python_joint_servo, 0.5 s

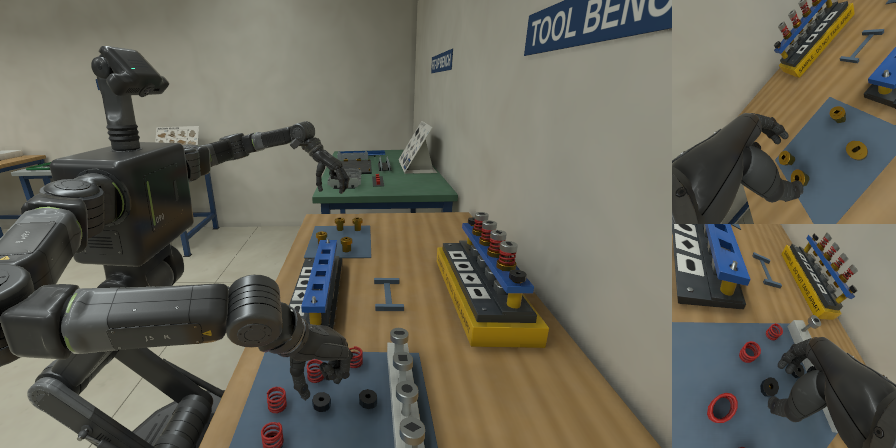R joints 78 70 -82 88 106 -52 -35, 507 -373 899, 0 0 -100, 72 70 0, 44, tips 15 17 125, 23 76 126, 6 76 125, -9 40 66, -21 39 60. L joints 87 84 -73 105 90 -64 4, 457 416 1021, 0 0 -100, -96 29 0, 66, tips 15 -6 124, 24 -87 126, 6 -88 126, -10 -40 66, -21 -39 60. Torso joints 280. Base. Camera 591 -853 1359, -9 93 -35, 100 8 -4
right.servo_j([1.358, 1.230, -1.426, 1.528, 1.847, -0.904, -0.619])
right.gripper.move(0.044)
right.move_thumb(0.015, 0.017, 0.125)
right.move_index(0.023, 0.076, 0.126)
right.move_middle(0.006, 0.076, 0.125)
right.move_ring(-0.009, 0.040, 0.066)
right.move_little(-0.021, 0.039, 0.060)
left.servo_j([1.517, 1.474, -1.276, 1.832, 1.570, -1.109, 0.071])
left.gripper.move(0.066)
left.move_thumb(0.015, -0.006, 0.124)
left.move_index(0.024, -0.087, 0.126)
left.move_middle(0.006, -0.088, 0.126)
left.move_ring(-0.010, -0.040, 0.066)
left.move_little(-0.021, -0.039, 0.060)
torso.move(0.280)
base.move(0.000, 0.000, 0.000)

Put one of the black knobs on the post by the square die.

right.servo_j([1.342, 1.222, -1.478, 1.508, 1.870, -0.844, -0.659])
left.servo_j([1.517, 1.473, -1.276, 1.831, 1.570, -1.108, 0.070])
left.move_little(-0.021, -0.039, 0.059)
